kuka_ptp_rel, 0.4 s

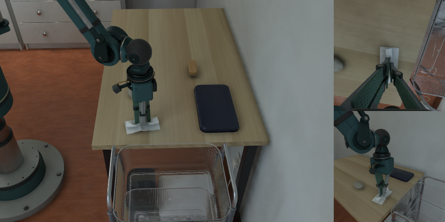R joints -24 43 146 0 90 -32, 767 332 35, 0 0 -100, 83 -56 0, 2. Torso joints 153. Camera 1450 -285 940, -49 54 -68, 74 68 1

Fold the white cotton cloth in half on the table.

PTP_REL {A1 -0.03, A2 0.05, A3 0.04, A4 -0.01, A5 -0.02, A6 0.02}
GRIP(17.6)
